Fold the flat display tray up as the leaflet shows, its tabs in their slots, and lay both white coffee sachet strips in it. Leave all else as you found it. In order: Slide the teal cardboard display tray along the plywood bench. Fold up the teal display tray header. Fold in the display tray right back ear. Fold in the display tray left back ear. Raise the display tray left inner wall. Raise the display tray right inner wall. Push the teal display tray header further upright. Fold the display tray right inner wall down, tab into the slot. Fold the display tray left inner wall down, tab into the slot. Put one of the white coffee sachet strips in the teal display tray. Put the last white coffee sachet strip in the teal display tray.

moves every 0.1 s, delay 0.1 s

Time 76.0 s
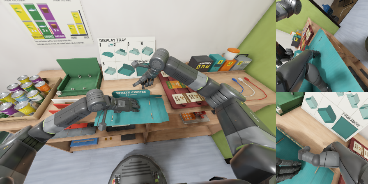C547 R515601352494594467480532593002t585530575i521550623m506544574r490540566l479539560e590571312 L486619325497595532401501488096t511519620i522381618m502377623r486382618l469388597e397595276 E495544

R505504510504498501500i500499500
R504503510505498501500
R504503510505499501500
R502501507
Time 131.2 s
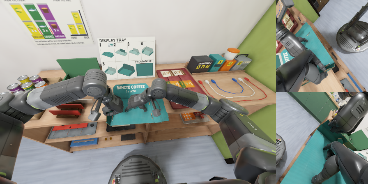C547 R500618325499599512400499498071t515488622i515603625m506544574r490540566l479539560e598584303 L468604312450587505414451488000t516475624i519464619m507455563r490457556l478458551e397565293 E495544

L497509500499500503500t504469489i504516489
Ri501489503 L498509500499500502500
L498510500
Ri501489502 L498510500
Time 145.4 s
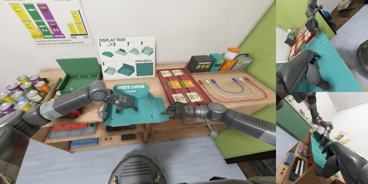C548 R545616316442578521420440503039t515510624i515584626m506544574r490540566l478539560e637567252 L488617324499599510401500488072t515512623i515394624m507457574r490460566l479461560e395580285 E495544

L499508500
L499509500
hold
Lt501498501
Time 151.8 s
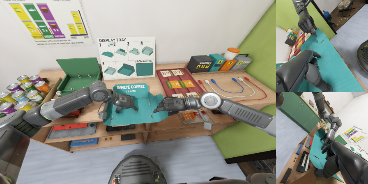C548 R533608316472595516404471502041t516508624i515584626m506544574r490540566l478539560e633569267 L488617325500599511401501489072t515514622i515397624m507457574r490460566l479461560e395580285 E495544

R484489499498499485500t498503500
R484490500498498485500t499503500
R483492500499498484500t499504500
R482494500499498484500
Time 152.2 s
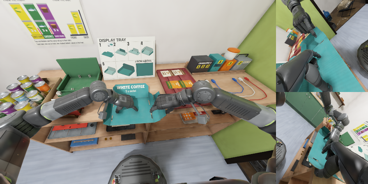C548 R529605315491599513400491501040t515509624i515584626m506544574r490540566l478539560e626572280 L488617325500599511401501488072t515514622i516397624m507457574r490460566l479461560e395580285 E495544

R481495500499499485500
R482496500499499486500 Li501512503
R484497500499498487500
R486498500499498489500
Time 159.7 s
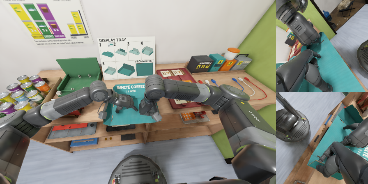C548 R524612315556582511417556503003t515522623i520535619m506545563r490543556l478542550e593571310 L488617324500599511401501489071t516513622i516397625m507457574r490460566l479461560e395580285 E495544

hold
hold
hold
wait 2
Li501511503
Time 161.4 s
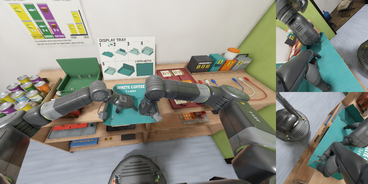C548 R524613315556582511417556503003t515522623i520535619m506545563r490543556l478542550e593571310 L488617324500599511401501489071t516513622i515398625m507457574r490460566l479461560e395580285 E495544

Li502510502
hold
hold
Li501511503
R500500500500500503500t503515497i502491494
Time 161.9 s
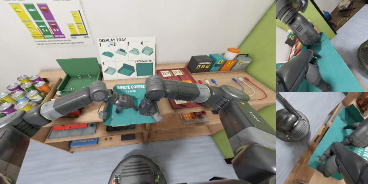C548 R524613315556582511417556503003t515522623i520535619m506545563r490543556l478542550e593571310 L488617324500599511401501489071t516513622i516398625m507457574r490460566l479461560e395580285 E495544

R502498501500499508500t501500500i500499500
R504495501499499512500t500499500i500501500 Li501511502
R505494501499499514500t500499500i500501501
R505493501499499514500t500500499i500502501 Li501510502
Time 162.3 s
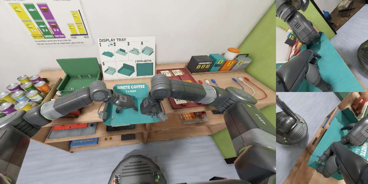C548 R525611315543590511410543502007t515518624i519536620m506545563r490543556l478542550e600572306 L488617324500599511401501489071t516513622i515398625m507457574r490460566l479461560e396580285 E495544

R505494501500499514500t500499499i499503501
R506494500500499514500t500496500i498514503m500499504r500499504l500498503 Li501511503
R506494500499499514500t500494501i496528505m500498507l500499503
R506494500499499514500i497524504m500498508r500498507l501498506
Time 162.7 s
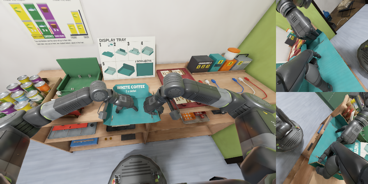C548 R527609315528595511404528500017t515514623i517549623m506544566r490542559l478541553e610572298 L488617324500599511401501489070t516513622i515398625m507457574r490460566l479461560e395580285 E495544

R505494500500499514500t501499501i498519503m500500505l501499503 Li501511502
R505495500500499512500t501503501i499510501m500501504r500500504l501498503
R504495500499499508500t500506500m500500502r500500502l501499503
R504494501498499507500t500506500m500500502r500500502
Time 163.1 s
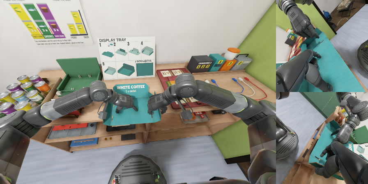C548 R528607315512599511401512499026t515515625i515569625m506543573r490541564l479539557e618573291 L488617324500599511401501489071t516513622i515398625m507457574r490460566l479461560e395580285 E495544

R505491502498499508500t500506500
R508488503498499510500t500505500r500500502l500500501
R510485503497499512500t500505500m500500501
R511484503497499513500
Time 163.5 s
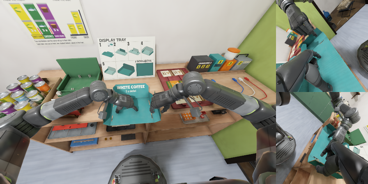C548 R531602316497600508400497497019t515522624i515570625m507543574r490541566l479539559e623571284 L488617324500599511401501489071t516513622i515398625m507457574r490460566l479461560e395580285 E495544

R510485503497499513500
R507489502498500510500
R503494502r500499500
hold
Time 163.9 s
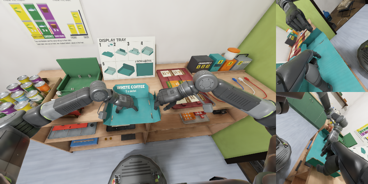C548 R533598317485599506401485497018t515523624i515570625m507543574r490540566l479539559e628569278 L488617324500599511401501489070t516513622i515398625m507457574r490460566l479461560e395580285 E495544

hold
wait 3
R499501500
hold
hold
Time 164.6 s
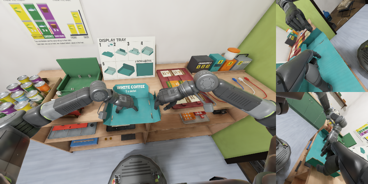C548 R533599317486599506401486497018t515523624i515570625m507543574r490540566l479539559e628570278 L488617324500599511401501489070t516513622i515398625m507457574r490460566l479461560e395580285 E495544

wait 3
L498508499t502493502
L498499499t500484504i500513502
L499489499t500479503i500516501
L499481500499497501500t499482502
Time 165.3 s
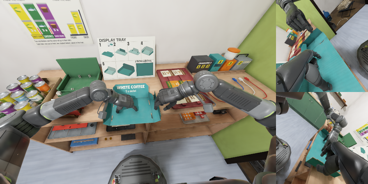C548 R533599317486599505401486497018t515523624i515570625m507543574r490540566l479539559e628570278 L488616324499599510401500489053t516501625i515409626m507457574r490460566l479461560e395580285 E495544

L499476502499494500500t499490499i500508499
L498479504498490501500t499493499
L496483506498486501500t500493500i500505500
L496487507497484501500t500496500i500504500
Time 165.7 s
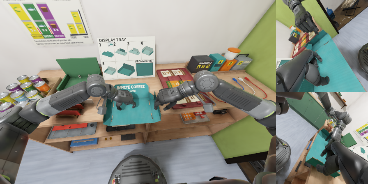C548 R527602312486599506401486498018t515523624i515570625m507543574r490540566l479539559e622573272 L482611322497600507403499475035t515487624i515418625m507457574r490460566l479461560e390579285 E495544

L496487509497483501500t500496500i500506500l500500499
L497487509496483501500t501483498i501518498m500500497r500500498l500499498
L497486508496483501500t500499500i500502500m499500500r500500501l500499500
L496486508497483501500t500503500i499496500r500500501l500500501
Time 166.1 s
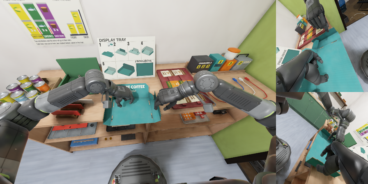C548 R533599316486599505401486497018t515523624i515570625m507543574r490540566l479539559e628569278 L486603329495600501411496455019t516477624i516430625m506457573r490460565l478461559e397574289 E495544

L496486508497483501500m500500502
L496487508497483502500
L496488509496483502500
L496490511496483502500
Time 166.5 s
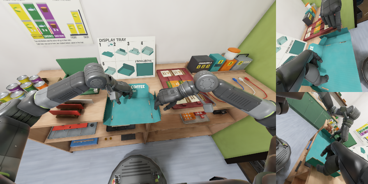C548 R533599316486599505401486497018t515523624i515570625m507543574r490540566l479539559e628570278 L484598333493600494426491434031t515485624i515421625m506457574r490460566l478461560e399570292 E495544

L496491513496483502500
L496493515495483502500
L496494517495484503500
L496494517495484503500e512489510
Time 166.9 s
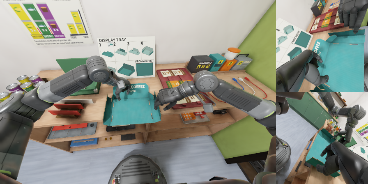C548 R533599316486599505401486497018t515523624i515570625m507543574r490540566l479539559e628570278 L483596339492599486443484420031t515485624i515421625m506457575r490460566l478461560e403568296 E495544

L496494517495484503500e512488510
L496494517495483502500
L495495517495483502500
L495495517495484503500
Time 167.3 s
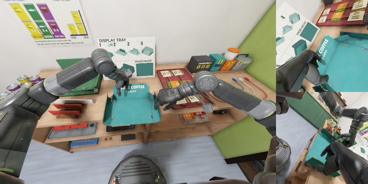C548 R533599317486599505401486497018t515523624i515570625m507543574r490540566l479539559e627570278 L481594346493597477463476410031t515485624i515421625m506457575r490460566l478461560e407564299 E495544

L495496517495484503500
L495495517495484503500
L495495518495484503500
L495496519495484503500
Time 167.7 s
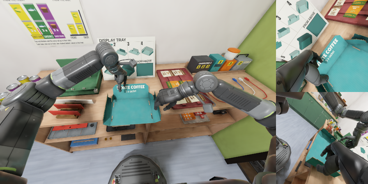C548 R533599316486599505401486497018t515523624i515570625m507543574r490540566l479539559e628570278 L480593351495595469481469407031t515485624i515421625m506457575r490460566l478461560e413561303 E495544

L495498519495484502500
L494504521495486501500
L494509522495487501500
L496514517496490500500
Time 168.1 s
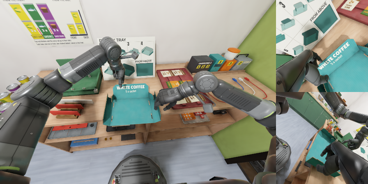C548 R533599316486599505401486497018t515523624i515570625m507543574r490540566l479539559e627570278 L478595361500592461502461408031t515485624i515421625m506457575r490460566l478461560e420559306 E495544

L498516508497493500500
L499519497
L500520489
L500514490
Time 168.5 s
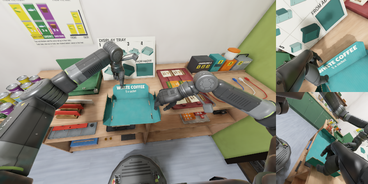C548 R532599316486599505401486497018t515523624i515570625m507543574r490540566l479539559e627570277 L478601360502591459506459409031t515485624i515421625m506457575r490460566l478461560e421563305 E495544

hold
hold
L499499499
hold
L499498499499499500500t500494500i500505500
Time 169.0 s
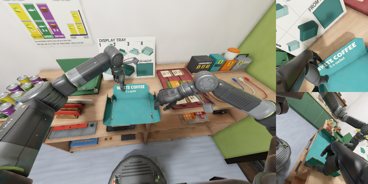C548 R533599316486599505401486497018t515523624i515570625m507543574r490540566l479539559e627570278 L478603359502591459506459409031t515485624i515421625m506457575r490460566l478461560e420564305 E495544

L500498500498499500500
L500497501497500499500
L499498502497500499500t500496500i500505500
L499498502497500499500t500497500
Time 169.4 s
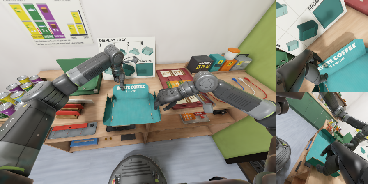C548 R533599316486599505401486497018t515523624i515570625m507543574r490540566l479539559e628570278 L478602360503590456506456410023t515479624i515426625m506457574r490460566l478461560e421564306 E495544

L499498502497500500500t500497500i500504500
L499497502497500500500t500497500i500505500
L499497502497500500500t500496500
Li500505500
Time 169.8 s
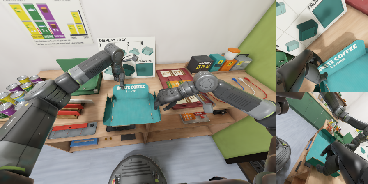C548 R533599316486599505401486497018t515523624i515570625m507543574r490540566l479539559e628570278 L478602361503588452506452413015t515475624i515432625m506457574r490460566l478461560e424563306 E495544

Lt500496500i500505500
L499499500t500496500
Lt500496500i501505500
Lt500496500i501505500
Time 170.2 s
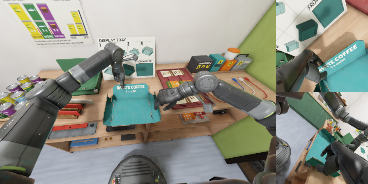C548 R533599316486599505401486497018t515523624i515570625m507543574r490540566l479539559e627570278 L478602361503587452506451413009t515471624i515437625m506457574r490460566l478461560e424562307 E495544

Lt500496500i501505500
Lt499496500i500505500
Lt499496500i500505500
Lt499496500i500505500
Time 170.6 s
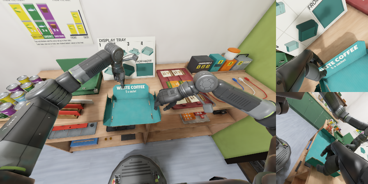C548 R533599316486599505401486497018t515523624i515570625m507543574r490540566l479539559e627570278 L478602361503587452506452413002t515466624i516443626m506457574r490460566l478461560e424562307 E495544

L499498498t500496500i501506500
Lt501496500i501505500
Lt501496500i501504499
Lt500497500
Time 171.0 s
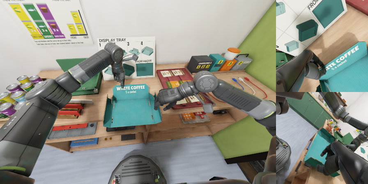C548 R533599316486599505401486497018t515523624i515570625m507543574r490540566l479539559e627570278 L478602361503588452506452413000t515463625i517447626m506457574r490460566l478461560e424562307 E495544

Lt501489496i502513495m500500498r500500499l501500499
Lt502478490i504525489m500500497r500500497l501500497
Lt504470484i507533482m500500497
Lm500500497r500500497l501500497
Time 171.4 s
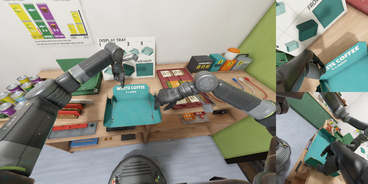C548 R533599316486599505401486497018t515523624i515570625m507543574r490540566l479539559e627570278 L478602361503587452506452413000t515461624i517449625m506457572r490460564l479461557e424562307 E495544

Lm500500497r500500497l501500497
Lm500500497r500500497
Lm500500497r500500497l500500498
Lm500500497r500500497l500500498
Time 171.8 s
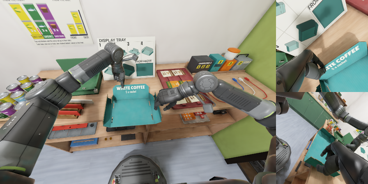C548 R533599316486599505401486497018t515523624i515570625m507543574r490540566l479539559e627570278 L478602361503588452506452413000t515461623i517449625m506457568r490460560l479461554e424562307 E495544

hold
Lm500500497r500499498l500499498
hold
hold
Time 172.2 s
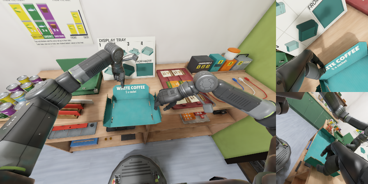C548 R533599316486599505401486497018t515523624i515570625m507543574r490540566l479539559e627570278 L478602361503588452506452413000t515461623i517449625m506457565r490460558l479460552e424562307 E495544

R499492502 Lm500499498r499499499l500499499
R497486505 L499499500
R491487508501500498500 L499499501
R484494509501500497500 L500499504m500499499r500499499l500499499
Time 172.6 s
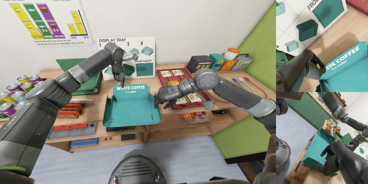C548 R531596318486599506401486497018t515523624i515570625m507543574r490540566l479539559e626569280 L478602361503587452506452413000t515461623i517449625m506456563r490459557l478459552e424562307 E495544

R481499509501500496500 L500499506
R480500509502500496500e483500523 L500499508
R480500509502501496500e483500522 L500499509r500499499
R480499509502501496500 L500498510
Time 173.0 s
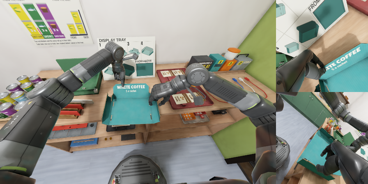C548 R524596322492599508400492497018t515523624i515570625m507543574r490540566l479539559e619570289 L479602364503587452506451413000t515460623i517449625m506455562r490458556l478458551e427561307 E495544

R480499509502501496500 L500498510
R480499510502501496500 L500499511
R480501510502501496500 L500499511
R481502510502500497500 L501499512
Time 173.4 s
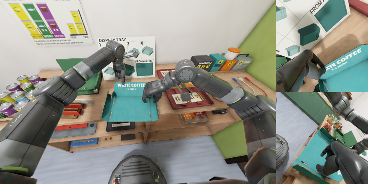C549 R510602321497600510400497498018t515523624i515570625m507543574r490540566l479539559e604576292 L472607363503587451507451413000t515460623i517449625m506455562r490457556l478458551e425565303 E495544

R482505509 L501498512
R485508509 L501498511
R486510510 L500498510
R487511511 L499498510
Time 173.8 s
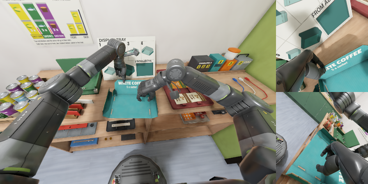C549 R504605326498599510400499498018t515523624i515570625m507543574r490540566l479539559e598578296 L473607369503587451507451413000t515460623i517449625m506455562r490457556l478458551e430563304 E495544

R486510511 L499498509
R486510510 L500498508
R489513507 L500499505
R493516504 L500499504
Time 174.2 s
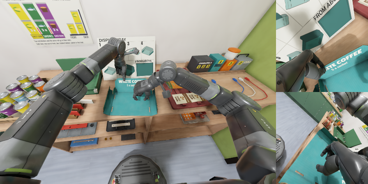C549 R500609330498599510400499498018t515523624i515570625m507543574r490540566l479539559e593580299 L473607372503587451507451413000t515460623i517449625m506455562r490457556l478458551e435561305 E495544

R497518502 L499499502
R499519501 L500499501
R500520499
R500519498
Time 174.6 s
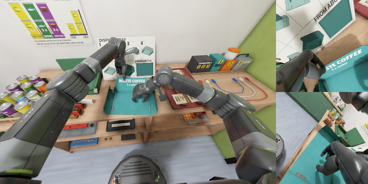C549 R499617330498599510400499498018t515523624i515570625m507543574r490540566l479539559e593584298 L473607373503587452507452413000t515460623i517449625m506455562r490457556l478458551e437561305 E495544

R500512499
R500505499
hold
hold
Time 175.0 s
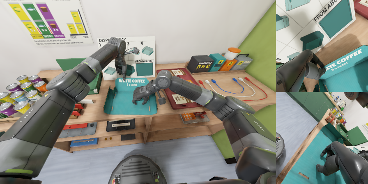C549 R499620330498599511400498498018t515523624i515570625m507543574r490540566l479539559e593586297 L473607373503588452507452413000t515460623i517449625m506455562r490457556l478458551e437561305 E495544

hold
hold
hold
R500498499
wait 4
R499502499
R499506499
R499509498
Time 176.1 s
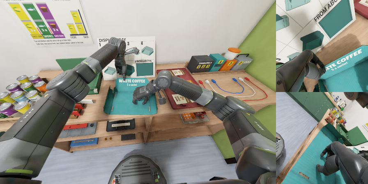C549 R499621330498599511400498498018t515523624i515570625m507543574r490540566l479539559e593586296 L473607373503588452507452413000t515460623i517449625m506455562r490457556l478458551e437561305 E495544

R499509499
R500509499 L499498499
hold
R500507499
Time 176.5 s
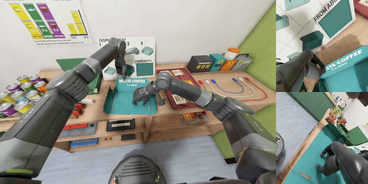C548 R506617336498599511400499498018t514524624i515570625m507543574r490540566l479539559e600581302 L480601378503588452506452413000t515460623i517449625m506455562r490457556l478458551e444555311 E495544

R500506499
hold
R500505499
hold
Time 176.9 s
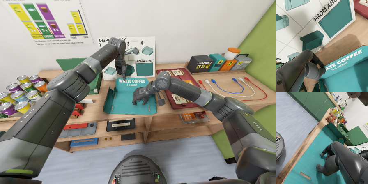C548 R506617336499599511400499498017t515524625i515570625m507543574r490540566l479539559e600581302 L480602379503588452506452413000t515461623i517449625m506455562r490457556l478458551e444555311 E495544

Rt502501501
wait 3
L499497498501503499500
L499496496503505499500
R500505498t502500500 L499495495505506499500e480501498
L499494494505506500500
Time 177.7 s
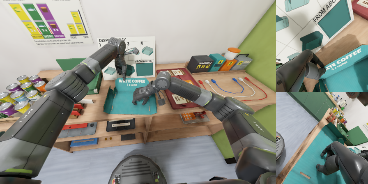C548 R506617336499599511400499498017t515524625i515570625m507543574r490540566l479539559e600581302 L480601378502589454502454411000t515461623i517449625m506455562r490457556l478458551e439556310 E495544

Rt502499500 L499493493506504500500
L500493492507502500500
L500493491508500499500
L500492490509500499500
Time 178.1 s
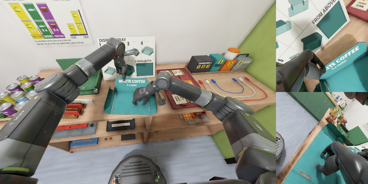C548 R506617336499599511400499498017t515524624i515569625m507543574r490540566l479539559e600581302 L480599375499593463498463407000t515461624i517449625m506455562r490457556l478458551e431558309 E495544

L499492490509500499500
L499493489508500500500
R500505499 L499494489508500500500
Ri499501500 L499495490508500500500
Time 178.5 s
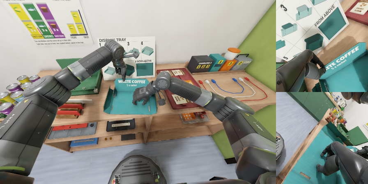C548 R506617336498599511400498498017t515524624i515569625m507543574r490540566l479539559e600581302 L480598372500597475499475403000t515461624i517449625m506455562r490457556l478458551e423559306 E495544

L499496490508500499500
L500496490507501499500
L500496489508501500500
L500496489508500500500
